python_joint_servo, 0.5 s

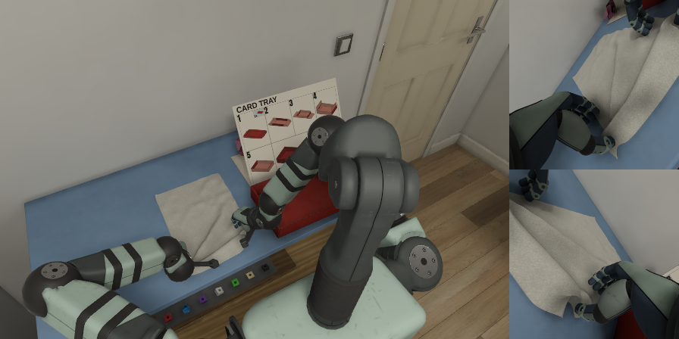R joints 120 1 33 116 30 33 1, 484 -50 14, 7 1 -100, 97 21 7, 36, tips 13 13 104, 17 61 105, 3 61 105, -10 61 102. L joints 102 41 57 127 51 46 -20, 458 151 15, 7 -1 -100, -99 10 -7, 42, tips 13 -9 104, 18 -64 105, 3 -64 105, -11 -64 102. Torso joints 765. Base. Camera -87 206 911, 62 -33 -71, -47 -88 0
right.servo_j([2.097, 0.021, 0.575, 2.026, 0.519, 0.583, 0.011])
right.gripper.move(0.036)
right.move_thumb(0.013, 0.013, 0.104)
right.move_index(0.017, 0.061, 0.105)
right.move_middle(0.003, 0.061, 0.105)
right.move_ring(-0.010, 0.061, 0.102)
left.servo_j([1.784, 0.712, 1.002, 2.210, 0.896, 0.804, -0.356])
left.gripper.move(0.042)
left.move_thumb(0.013, -0.009, 0.104)
left.move_index(0.018, -0.064, 0.105)
left.move_middle(0.003, -0.064, 0.105)
left.move_ring(-0.011, -0.064, 0.102)
torso.move(0.765)
base.move(0.000, 0.000, 0.000)

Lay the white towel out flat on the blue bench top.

right.servo_j([2.112, 0.023, 0.580, 2.044, 0.527, 0.582, 0.021])
right.gripper.move(0.056)
right.move_thumb(0.013, 0.000, 0.104)
right.move_index(0.017, 0.068, 0.105)
right.move_middle(0.003, 0.068, 0.105)
right.move_ring(-0.010, 0.069, 0.102)
left.servo_j([1.795, 0.708, 1.001, 2.226, 0.916, 0.804, -0.330])
left.gripper.move(0.055)
left.move_thumb(0.013, -0.001, 0.104)
left.move_index(0.018, -0.068, 0.105)
left.move_middle(0.003, -0.068, 0.105)
left.move_ring(-0.011, -0.068, 0.102)
